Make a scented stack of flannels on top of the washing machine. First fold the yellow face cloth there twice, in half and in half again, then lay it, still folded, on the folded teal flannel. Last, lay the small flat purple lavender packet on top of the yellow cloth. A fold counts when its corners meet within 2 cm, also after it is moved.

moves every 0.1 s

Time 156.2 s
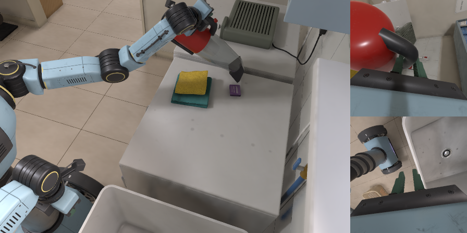C553 R431689315500600500589500454022e392634250 L532638468545545577559420512025e450662430

L499497511
hold
L499497498500500500500
hold
hold
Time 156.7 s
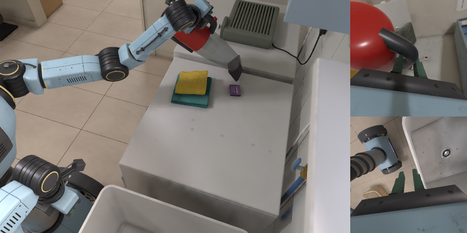C553 R431689315500600500589500454022e392634250 L532639471546546576560421511025e450662432

L497501498
L496505497
L496507497
L496506496500500499500
L497505493500502499500
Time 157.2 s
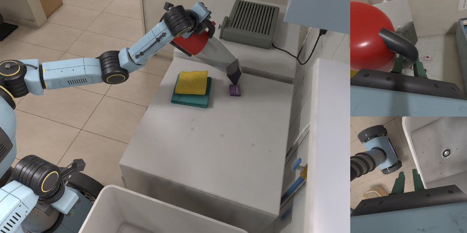C553 R431689315500600500589500454022e392634250 L531643470546546576560421511025e450666433

L499502490500504499500
L500499488500506500500
L501498486500508500500
L501498486500509500500e500508497
L501497486500509500500
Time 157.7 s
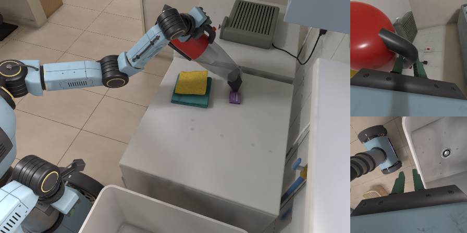C553 R431689315500600500589500454022e392634250 L532644463557546568561421503025e449671433

L500497487501508500500
L500497487501508499500
L500498488500508500500
L499498488500508500500
L499497492
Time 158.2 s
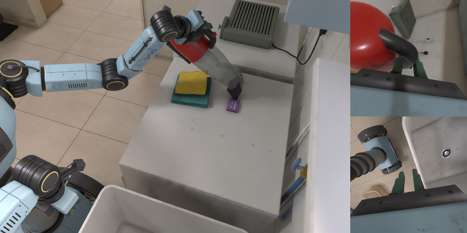C553 R431689315500600500589500454022e392634250 L532644457566545560560421493025e448675433

hold
hold
hold
L500497495500499500500
L500496491
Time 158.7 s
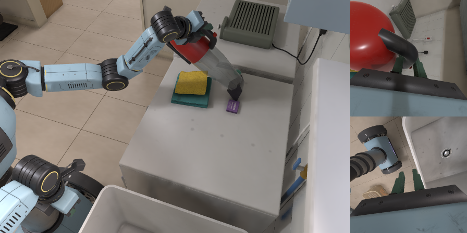C553 R431689315500600500589500454022e392634250 L532644456565546560561421494025e448675432

L500496488500503500500
L498498488499507499500
L497499489499509498500
L497498489500508498500
L497498489500508498500
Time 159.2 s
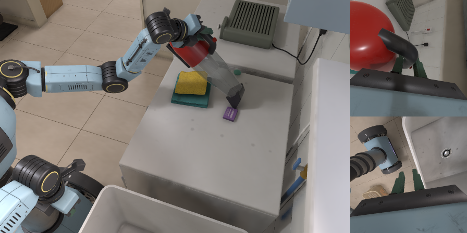C553 R431689315500600500589500454022e392634250 L532644449573546550559420487025e448678432

L496498489500508498500
L495498490500508498500
L495498490499508498500
L496498490499509498500
L496498490500509498500
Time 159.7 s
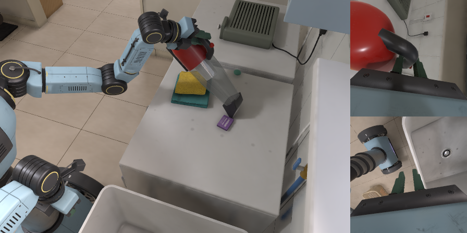C553 R431689315500600500589500454022e392634250 L530645444581545536555419478025e446682434

L495498490500508498500
L494499490499508498500
L494499491499508498500
L494498492499508498500
L494498491499509498500
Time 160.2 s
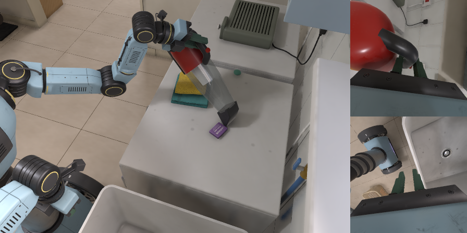C553 R431689315500600500589500454022e392634250 L527646439587544522549418471025e444686436

L494498491499509498500
L494499492499508498500
L493498492499508498500
L493498492500508498500
L493498493499507498500
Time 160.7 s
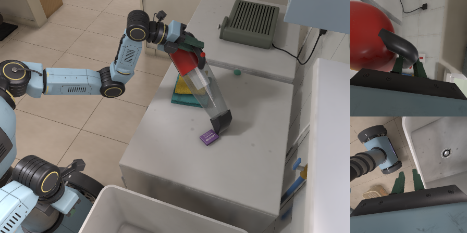C553 R431689315500600500589500454022e392634250 L524647434590543507543417464025e443689437

L496498496499504498500
L498497498
hold
hold
L507495507496503498500
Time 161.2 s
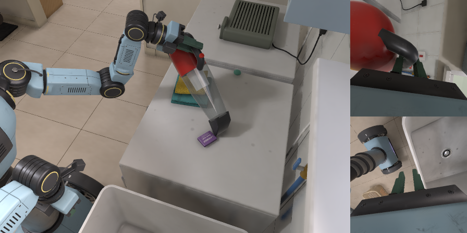C553 R431689315500600500589500454022e392634250 L524647434590543504541416464025e442690438

L517493513493506496500e502495500
L524498510492507495500e503497496
L529506500492508495500e503499493
L533511491491510496500
L534514487490510496500
